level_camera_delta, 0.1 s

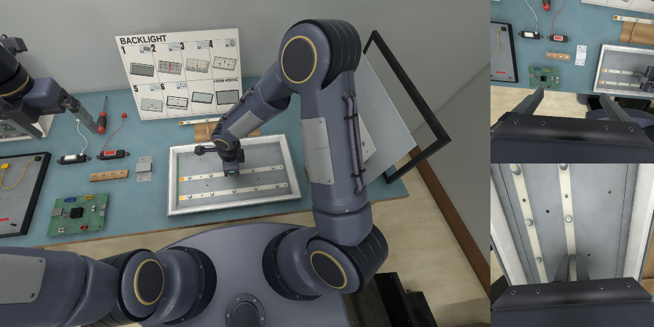R -47 706 348, 0 100 0, -14 0 99, 12. L -396 402 296, 0 100 0, 99 0 15, 110. Base. Head -8 62. Camera 736, 0 88 47, 100 0 0

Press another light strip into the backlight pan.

R500498501500500500497 L500500500 B500500500
